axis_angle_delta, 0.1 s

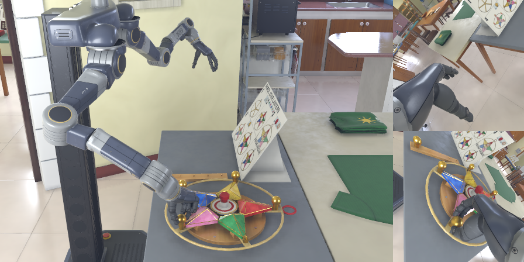R 322 -472 855, 0 0 -100, 64 77 0, 22, tips 14 28 124, 24 64 125, 6 66 125, -10 44 55, -22 42 51. L 420 630 1000, -1 0 -100, -90 43 0, 96, tips 15 12 123, 21 -106 124, 4 -106 125, -13 -107 122, -28 -104 102. Base. Camera 352 -1539 1650, 1 90 -43, 100 -1 1

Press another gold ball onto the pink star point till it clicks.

right position: 0.0 0.0 -0.4; gripper: 0.7; thumb: 0.2 1.5 -0.4; index: -0.2 -0.8 -0.2; middle: 0.0 -0.8 -0.3; ring: 0.0 -0.1 0.0; little: 0.1 -0.1 0.1
left rotation: -1.00 0.05 -0.04 0.1
base: 0.0 0.0 0.0
